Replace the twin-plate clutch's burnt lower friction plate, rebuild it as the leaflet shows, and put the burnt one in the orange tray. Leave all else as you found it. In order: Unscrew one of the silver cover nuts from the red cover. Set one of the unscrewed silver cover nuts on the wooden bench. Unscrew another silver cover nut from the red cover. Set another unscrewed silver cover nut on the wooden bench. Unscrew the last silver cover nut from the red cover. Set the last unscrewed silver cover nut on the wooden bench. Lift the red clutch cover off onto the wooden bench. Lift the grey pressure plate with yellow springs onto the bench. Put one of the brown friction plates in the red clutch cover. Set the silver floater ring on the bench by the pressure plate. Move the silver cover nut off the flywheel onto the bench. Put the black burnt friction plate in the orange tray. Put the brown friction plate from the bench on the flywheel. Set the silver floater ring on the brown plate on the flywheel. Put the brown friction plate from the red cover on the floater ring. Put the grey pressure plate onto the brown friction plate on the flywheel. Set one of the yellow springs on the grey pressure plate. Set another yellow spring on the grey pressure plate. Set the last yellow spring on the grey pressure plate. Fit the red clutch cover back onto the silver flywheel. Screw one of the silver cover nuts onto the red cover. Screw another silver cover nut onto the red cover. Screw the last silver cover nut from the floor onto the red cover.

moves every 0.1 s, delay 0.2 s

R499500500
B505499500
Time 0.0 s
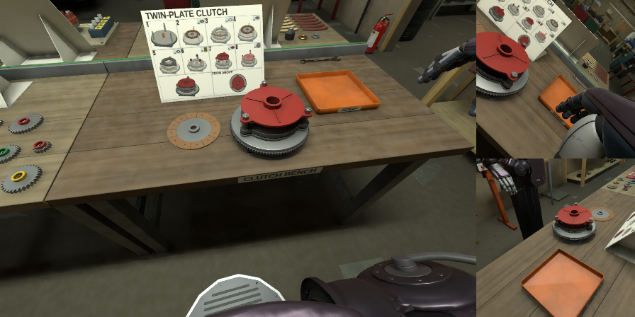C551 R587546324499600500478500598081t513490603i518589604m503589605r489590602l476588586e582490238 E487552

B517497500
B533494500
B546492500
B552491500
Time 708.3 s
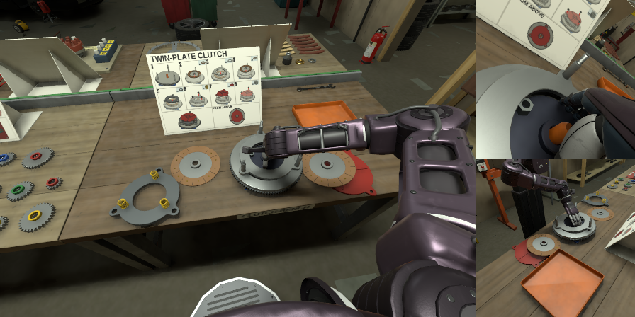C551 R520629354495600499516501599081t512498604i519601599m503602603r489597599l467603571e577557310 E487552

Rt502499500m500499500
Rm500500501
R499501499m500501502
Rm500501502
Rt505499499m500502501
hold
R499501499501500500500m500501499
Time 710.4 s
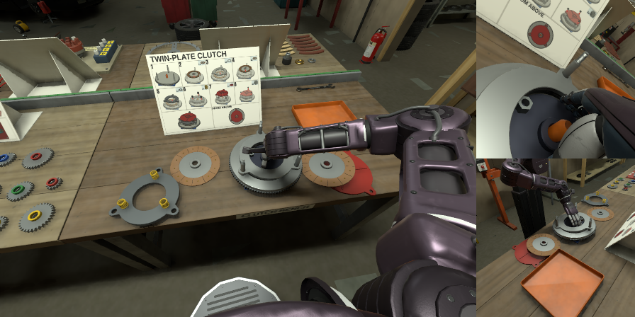C551 R520629353495600499516502599081t521498605i521604597m505605601r490601598l467603571e577557310 E487552

Rt518473486i503507495r485515488
Rt522473484i502507495m500518488r485515488
Rt524473483m502518488
Rt525475484i501507494m504518488
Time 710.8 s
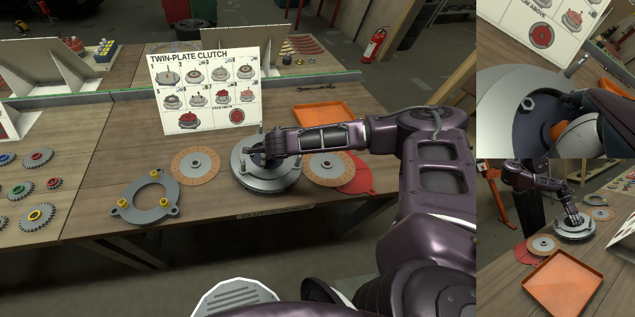C551 R520629353495600499516502599081t520498606i521604597m502606601r487601598l467603571e577557310 E487552

Rt528477483i500507494m506518488r487515488
Rt529479483i499507494m507517488
Rt528481484i498507494m507517488r488515488
R497502502t526482485i497507494
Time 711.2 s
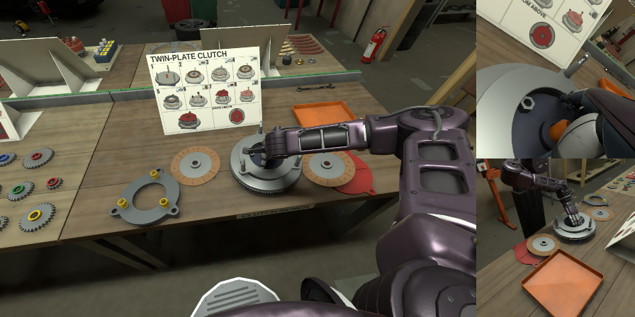C551 R520629353495600499515502599081t523498606i522604597m504606601r487601599l467603571e577557310 E487552

R497501503t523480486m504517488
R497500503t519477487m502518488
R497499503t514475488i501507495m500518488
R497497503t511475489i503507495m498518488r487515488
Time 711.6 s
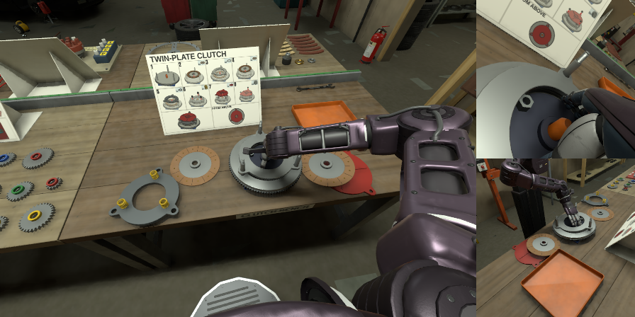C551 R520629353495600499514502599081t526499604i519605596m506606601r487600599l467603571e577557310 E487552

Rt508474489i506507495m496518488
R498496503t506473488i508506495m495518488r489516488
R498495502t506473488i511506495r491516488
Rt508472487i511506495r494516488
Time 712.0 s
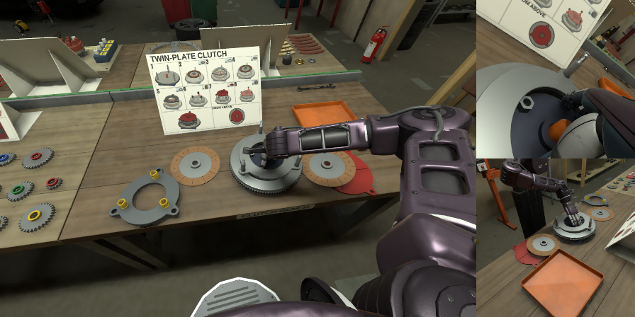C551 R520629353495600499515502599081t524499605i518605596m504606601r486600599l467603571e578557309 E487552

R499494502t510473487i508506495r496517488
R499493502t513474488i503507495r499517488
R499492502t517476488i497507494r501517488
hold
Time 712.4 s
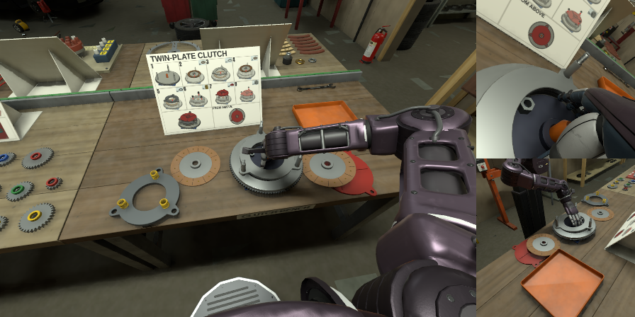C551 R520629353495600499516502599081t522499606i526603597m504606601r485600598l467603571e578557309 E487552

hold
hold
hold
R497491503
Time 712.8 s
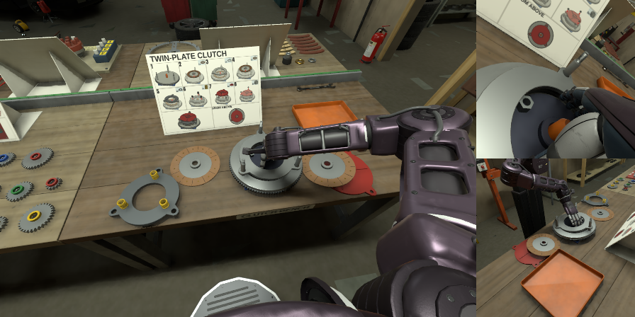C551 R520629352496600499516501599081t524500606i523605595m505607601r487601598l467603571e577557309 E487552

R498490503503501499500
hold
R498489503502501499500
R498489502502501499500e498492502
R498488502502501499500
R498489502502501499500
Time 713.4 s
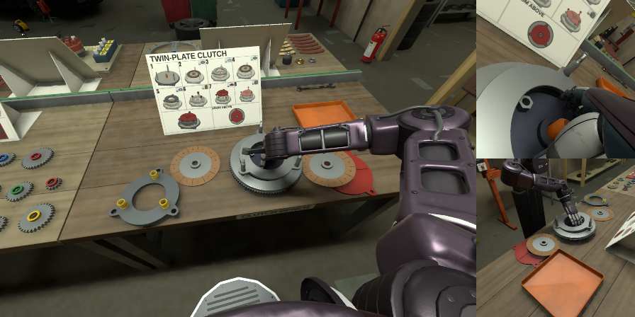C551 R521628352497600499516501599081t525500606i523605594m505607601r488601598l467603571e577557309 E487552

R498489502502501499500
R498489502502501499500
R498489502502501499500
hold
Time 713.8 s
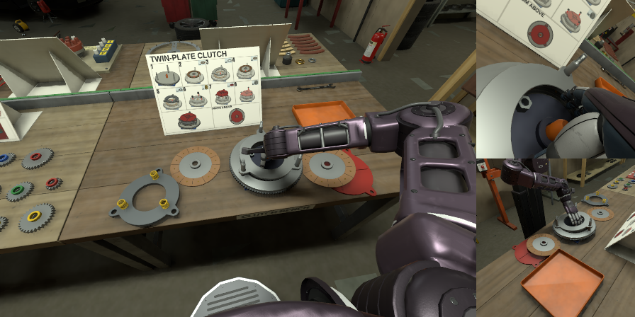C551 R521628352499600499516501599081t525500606i523606594m505607601r489602598l467603571e577556309 E487552

hold
R498490502
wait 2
R498491502502501499500
R498490502501501498500
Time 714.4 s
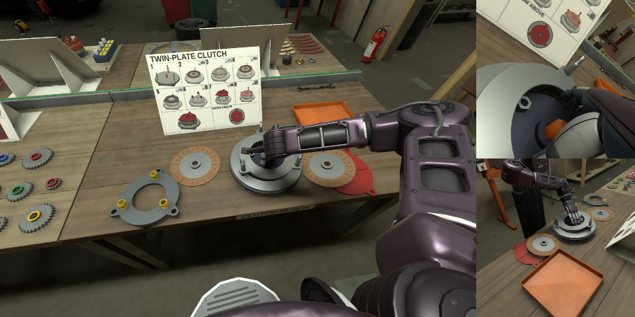C551 R521627352499600499516501599081t526500606i523606594m505607601r489602597l467603571e577555309 E487552

hold
R498490502500501499500
R498490501500501498500
R498490502
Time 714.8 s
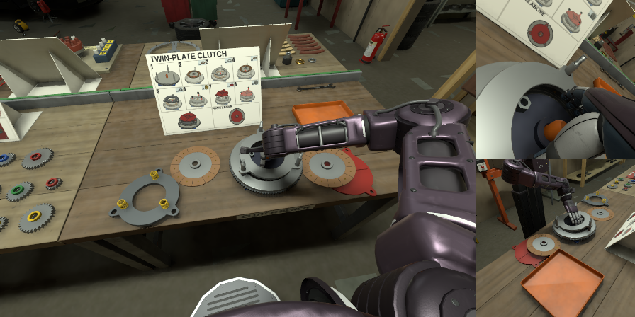C551 R521627352501600498516502599081t526500606i523606594m505608601r489602597l467603571e576555310 E487552

R498489502501501498500
R498489501500501498500
hold
hold
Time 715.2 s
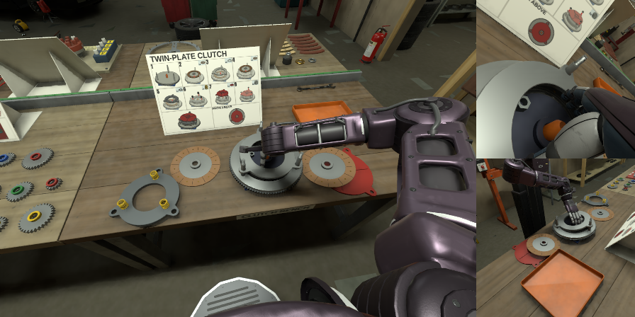C551 R521626352504600496516503599081t527501606i523607594m505608601r490602597l467603571e575554311 E487552

Rt523477485i499515486m498517487r493516488l501500500
Rt526478484i497515486m497517487r490516488
Rt528479483i496515486m495517487r487515488
Rt529477480i496514486m493517487r485515487
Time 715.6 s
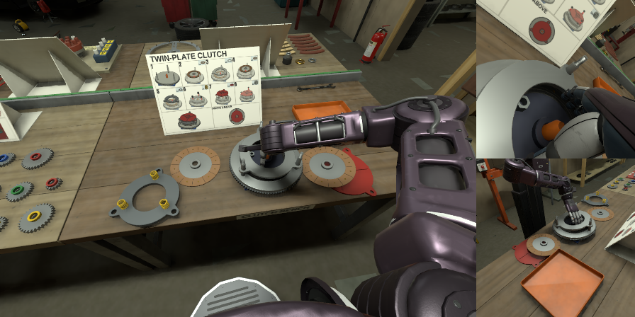C551 R521626351505600494515505599081t528503606i522609592m505609600r490604596l467603571e575554311 E487552

R496489504t527474480i497514485m491516487e499493501
R496488505t526471480i499514485m490516486r484514487e498490502
R496487505e498489502
R496487504e498491502
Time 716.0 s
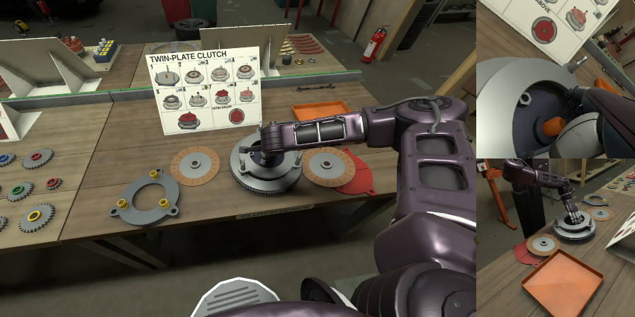C551 R521627351506600494513506599081t532506605i519611590m505611599r490605596l468603571e574553311 E487552

R496486505
R497486505t514470487i506512487m500517487r497516487
R497485505t510468487i509513486m501517487r495516487
R497485504t507467487i511513486r494516487
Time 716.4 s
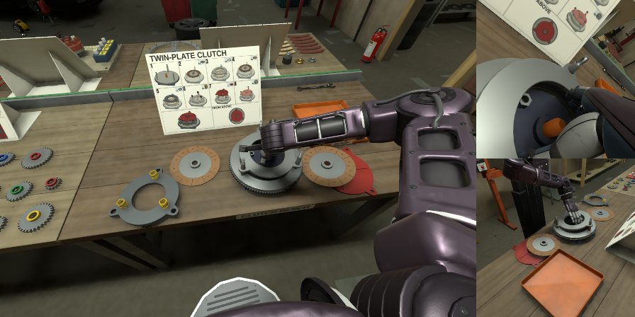C551 R521625351506600493513506599081t532506605i518611590m503611599r488605596l468603571e574550312 E487552

R496484505503502501500t509466485i511513486m498517486r490515487
R496483505t514466483i511513486m495517486r486515487
Rt520467481m492516486r484514487
R496482505
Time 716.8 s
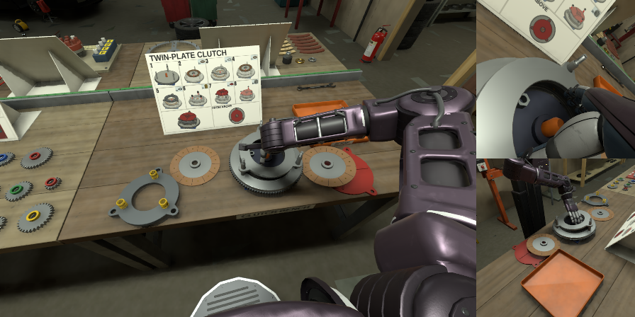C551 R521624351505600492516507598081t532506606i521611590m506611599r490605595l468603571e574550311 E487552

R496481505
R496481506
R496481506502501502500
hold
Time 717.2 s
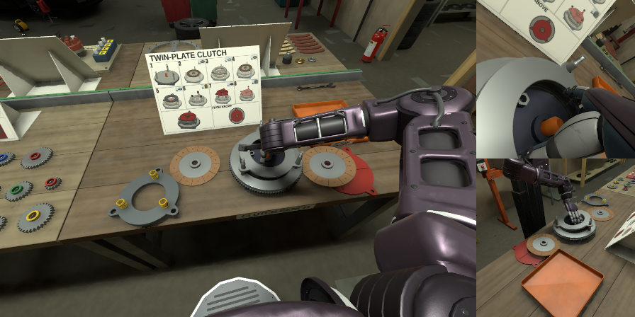C551 R521624350506600493516505599081t533507606i524611591m505612598r487605596l468603571e574550311 E487552

hold
R496483506
R496485506
R496486506
R497488506
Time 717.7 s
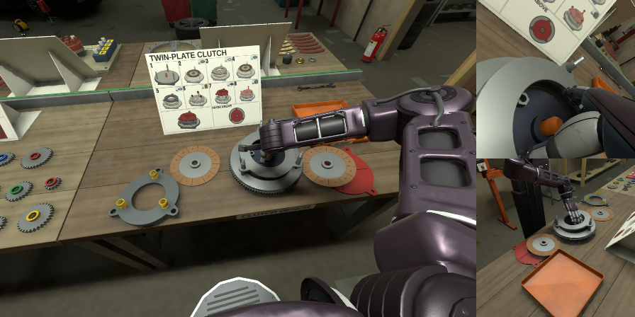C551 R521624350507600494516505599081t533507606i524611591m505612598r486604596l468603571e574550311 E487552

R497489505
R497491505
R497493505
R497494505
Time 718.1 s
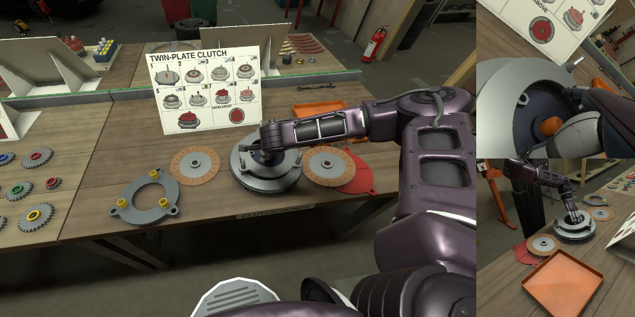C551 R522624351507600494515505599081t533507606i525611591m505612598r486604596l468603571e574551312 E487552

R497496505
R497497505
hold
hold
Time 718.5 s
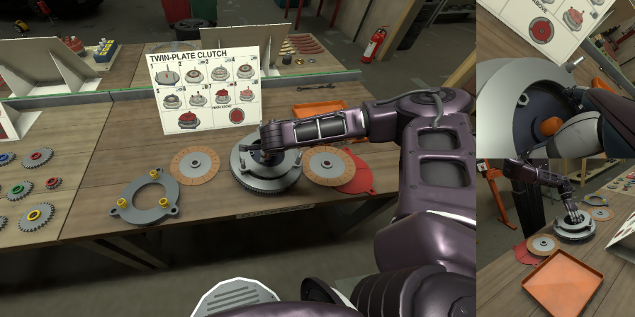C551 R521624351506600495516504599081t533506606i525611591m505612598r486604596l468603571e574551312 E487552

R498495504
R498494503
hold
hold
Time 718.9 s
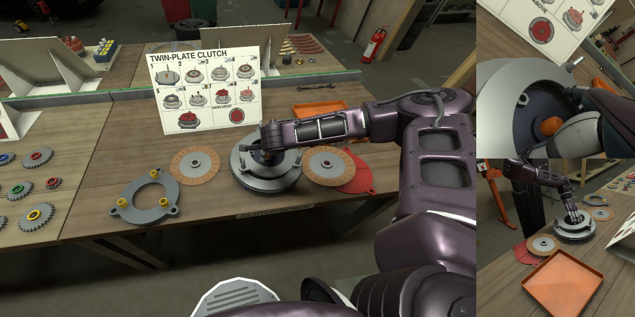C551 R522624351506600494515505599081t533507606i525611591m505612598r486605596l468603571e574551312 E487552

Rt518470484i496510489m499494503r502500500
Rt522472483i493510489m498484507r504485507
Rt525474481i489512487
Rt525478481i488514485
R495493500t525478481i487514485
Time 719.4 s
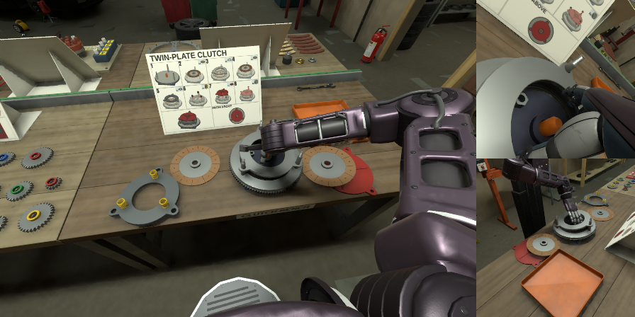C551 R522624351506600496515503599081t536503605i523609591m503602603r489597600l468603571e574551311 E487552

Rt522476482i488514485
Rt518472483i492514485
hold
hold
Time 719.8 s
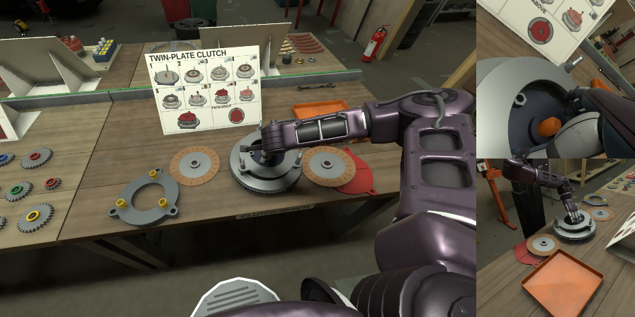C551 R522624351506600496515503599081t539504603i517608592m503597605r490590603l468603571e574551311 E487552

hold
hold
R495493498500501504500
R495494498501501506500
R496494498501501507500
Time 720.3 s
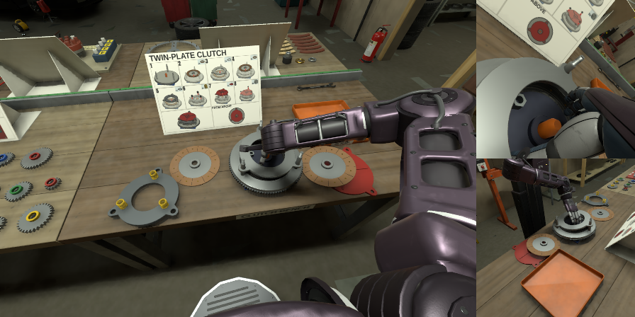C551 R522624351506600496515503599081t538503604i516607592m503596605r490590603l468603571e575551310 E487552

R496494498501501507500
R496494498501501507500
R496495498501501508500
R496495498501501508500
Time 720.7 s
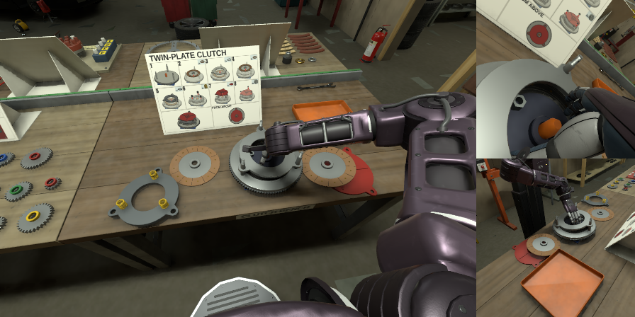C551 R522625351501600498514502599081t538503604i516607592m503596605r490590603l468603571e577552309 E487552

R495495499501500507500
R495495499501500507500
R496495498501500508500
R496495498501501508500
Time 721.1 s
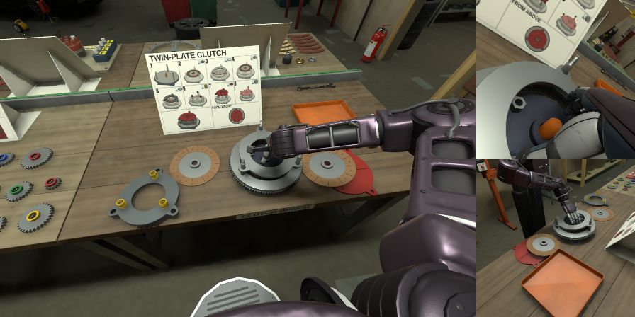C551 R522625352493600501514500599081t538503604i515607592m503596605r490590603l468603571e580553307 E487552

R496495498500501507500
R496495498500500507500
R497496499501500507500
R496495498501500507500e507498494
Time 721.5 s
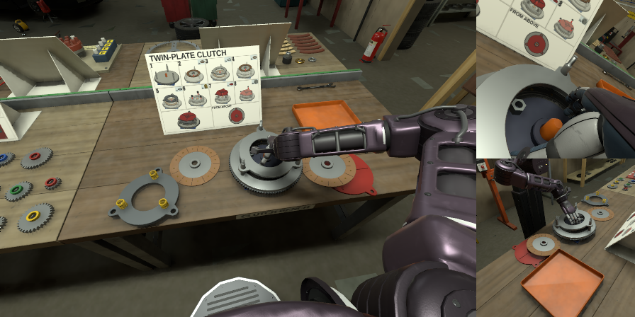C551 R522625352486599504513498599081t538503604i515607592m503596605r490590603l468603571e583554305 E487552

R495494495500500507500t508477488i511500501e506497495
R494493494500499506500t506477489
Rt506477488
Rt509476487
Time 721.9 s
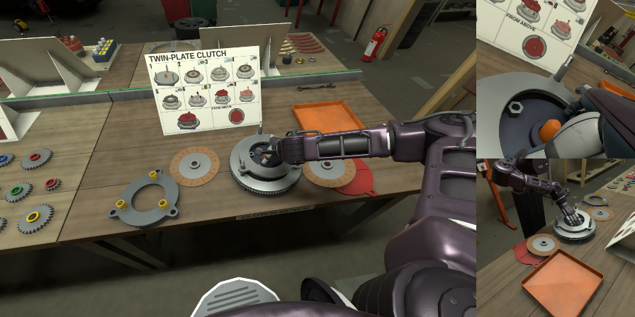C551 R522626352478597506514497599081t539497603i517622579m503596605r490590603l468603571e585555302 E487552

Rt513476485
Rt515477484
Rt518478483i498495507m501506498r499506498
Rt518478483
